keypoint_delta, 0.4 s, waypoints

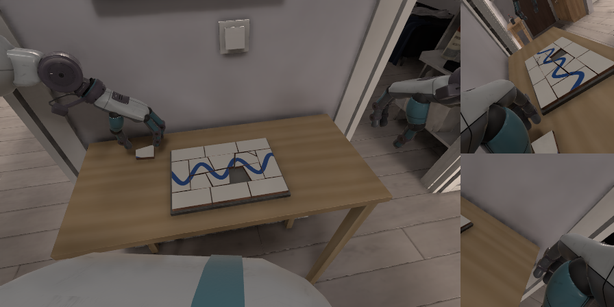R 385 378 446, 0 100 1, -17 -1 98, 56, tips 21 20 153, 30 96 155, 6 96 155. L -267 468 511, 0 100 0, -98 0 -22, 58, tips 21 -19 153, 30 -97 155, 6 -97 154. Camera 525, -1 71 70, 100 1 0

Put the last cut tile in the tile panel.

R500500500500499496499499505t500500500i500500500m500500500 L497532500499500499499500500t500500500i500501500
